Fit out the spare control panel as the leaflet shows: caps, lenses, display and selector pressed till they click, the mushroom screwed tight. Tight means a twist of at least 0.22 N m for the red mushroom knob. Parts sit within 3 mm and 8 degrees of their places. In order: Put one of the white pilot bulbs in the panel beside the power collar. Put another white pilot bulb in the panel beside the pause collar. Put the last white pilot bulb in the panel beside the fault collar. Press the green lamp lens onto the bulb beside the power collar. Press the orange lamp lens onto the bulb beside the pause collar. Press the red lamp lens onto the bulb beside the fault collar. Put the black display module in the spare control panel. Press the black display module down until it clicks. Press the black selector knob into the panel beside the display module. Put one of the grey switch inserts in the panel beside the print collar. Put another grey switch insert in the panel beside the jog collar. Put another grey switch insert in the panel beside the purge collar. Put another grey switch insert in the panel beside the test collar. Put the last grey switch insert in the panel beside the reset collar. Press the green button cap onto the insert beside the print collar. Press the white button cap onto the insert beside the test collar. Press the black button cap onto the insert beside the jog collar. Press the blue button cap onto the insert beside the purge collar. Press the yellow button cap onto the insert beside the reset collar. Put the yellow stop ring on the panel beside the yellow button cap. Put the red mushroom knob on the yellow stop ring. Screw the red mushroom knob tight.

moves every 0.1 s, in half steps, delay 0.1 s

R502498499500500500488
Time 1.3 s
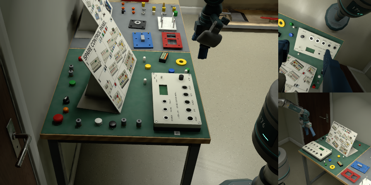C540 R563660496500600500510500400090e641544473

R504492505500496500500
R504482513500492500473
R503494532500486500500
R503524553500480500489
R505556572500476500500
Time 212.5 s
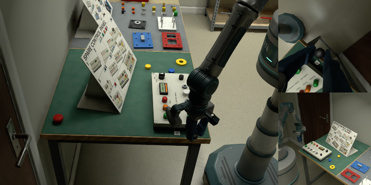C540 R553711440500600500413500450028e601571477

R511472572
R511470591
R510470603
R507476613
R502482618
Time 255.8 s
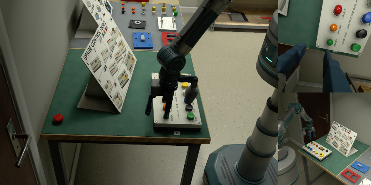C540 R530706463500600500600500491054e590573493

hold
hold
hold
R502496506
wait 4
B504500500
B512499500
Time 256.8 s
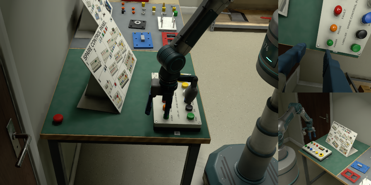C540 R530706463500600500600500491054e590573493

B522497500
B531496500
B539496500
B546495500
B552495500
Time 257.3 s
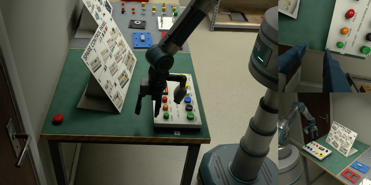C540 R518706464500600500600500491054e578574493

B556494500
B560494500
B563493500
B564493500
B562493500
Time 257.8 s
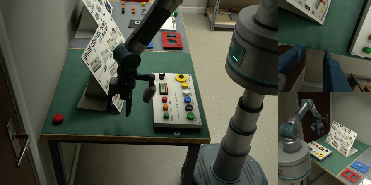C540 R486706463500600500600500491054e544573493

B560493500
B557494500
B552494500
B545495500
B538496500
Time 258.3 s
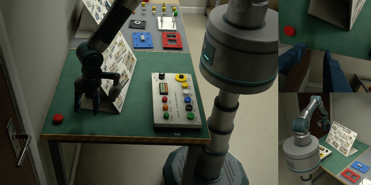C540 R457706463501600500600499491054e516573493

B530497500
B521498500
B511499500
hold
hold
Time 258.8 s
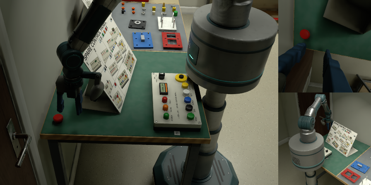C540 R446706463501600500600499491054e507573493

hold
hold
hold
hold
hold
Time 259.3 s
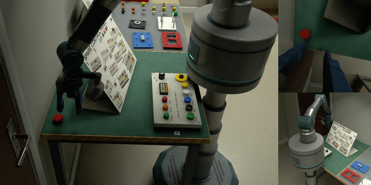C540 R446706463501600500600500491054e507573493

R486504515500494500495
R467516529500486500500
R444528544500478500500
R433532547498472501500
R437532542498474501500
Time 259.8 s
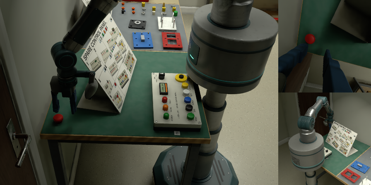C540 R438710469501600500600499502049e504579496

R455530530500478500500
R478524517501486502500
R493518506501492502500
R501508502
hold
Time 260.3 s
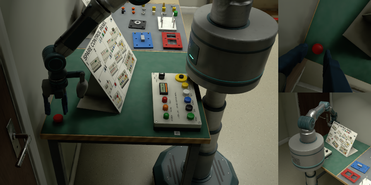C540 R430717474501600500599499517049e500594501

hold
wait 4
R501506502
R500518500499498502500
R500530500
R502532501
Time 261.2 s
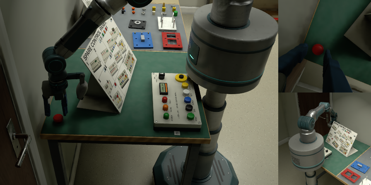C540 R429720474500600500599500517049e500598501

R502528501
R501520502
R499510502
R501504502
R501498502
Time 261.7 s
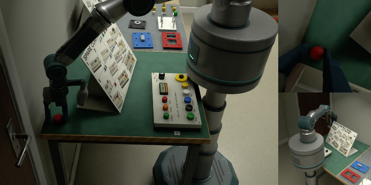C540 R429726474500600500599500517049e501604501

hold
hold
R503496503500500500460
R503496503500500500460
R503496503500500500460
R505498503500500500461
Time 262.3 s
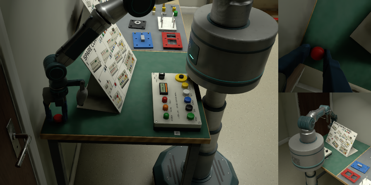C540 R429726474500600500599500517038e501604501

R502496501
hold
hold
hold
R503484503
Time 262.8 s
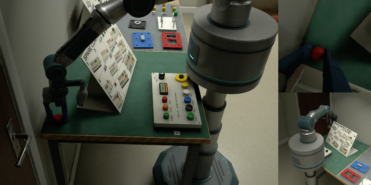C540 R429726474500600500599500517038e501604501

R507468502
R523448493
R545440484
R571448472500494500500
R593462468499486498500
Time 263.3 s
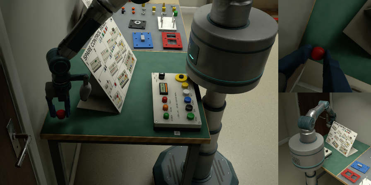C540 R436716471499600500598501518038e502586498

R604470471501480498500
R604468477501480498500
R605464487499480498500
R603464494499480498500
R589466503499482498500
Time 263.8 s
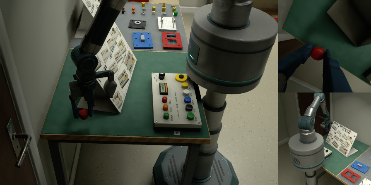C540 R462708465499600500594501535038e511565491

R571472506501486498500
R540482507
hold
hold
R501498502
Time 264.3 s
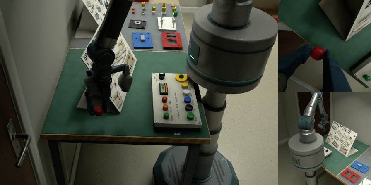C540 R471705465500600500591500541038e514559490

hold
B497498500
B489492500
B478482500
B466473500
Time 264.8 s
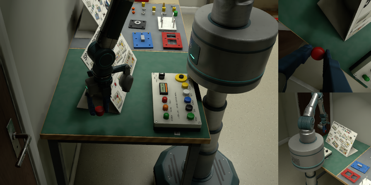C540 R474706468501600501591499541038e518558493

B457467500
B451463499
B449461499
B450461499
B455465500
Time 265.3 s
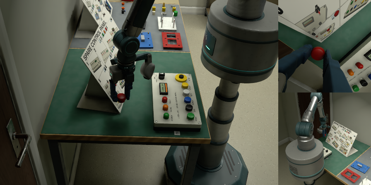C540 R494705488500600500591500541038e534558509

B464472500
R500498500 B475481500
B487490500
hold
hold
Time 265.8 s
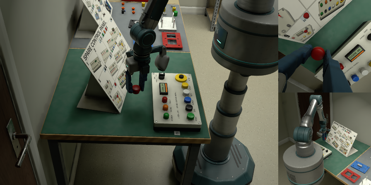C540 R506705500500600500591500541038e549559523

hold
hold
hold
hold
hold
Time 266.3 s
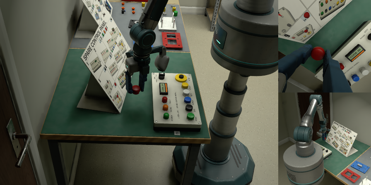C540 R506705499500600500591500541038e549558523

R519496515500496500500
R538496530500492500500
R560494547500486500500
R574494557500484500500
R584494565500482500500
R588496570500480500500
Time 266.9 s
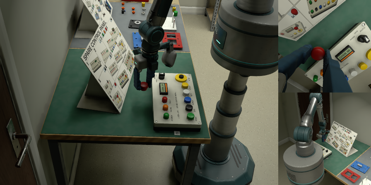C540 R518704508500600500587500549038e551551527

R590496571501478498500
R591496573501478498500
R591496573501480498500
R591496573500480500500
R592498570500480500500
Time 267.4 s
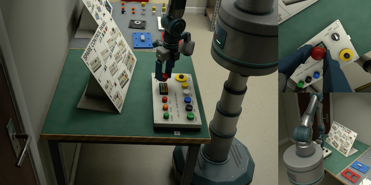C540 R541704526500600500577500564038e552545532

R588500570500480500500
R572504560502482499500
R553510545501486498500
R532514524501492498500
R516516510500496500500
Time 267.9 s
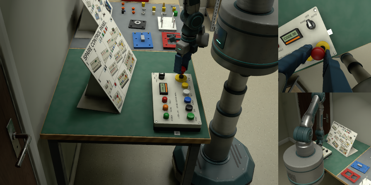C540 R558706540500600500566500575038e549547535

R505510503
hold
R502498501500500500500
hold
hold
hold
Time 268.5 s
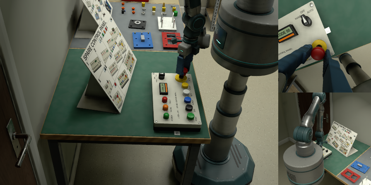C540 R559708540500600500565500576038e548549535

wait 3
R499498502
R496502501
R494504502
R496506501
R498506501
R502508501
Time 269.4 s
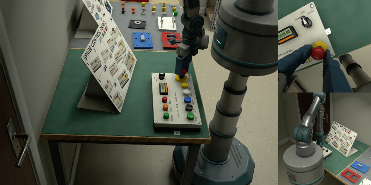C540 R558709540500600500565500576038e548550535

R502510501
R502510501
R501510502
R502508501
hold
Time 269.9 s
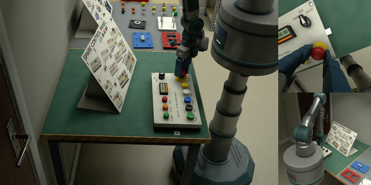C540 R558712540500600500565500576038e546553534

R502498501
hold
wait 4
R507498494500542500500
R511498488500586500500
R510498484501610502500
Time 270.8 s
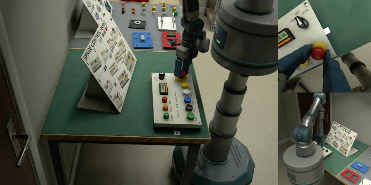C540 R559712539500600501583500555038e547553533

R507498483498610501500
R503498482498612501500
R499498482498612501500
R495498483498612501500
R491498484499610502500
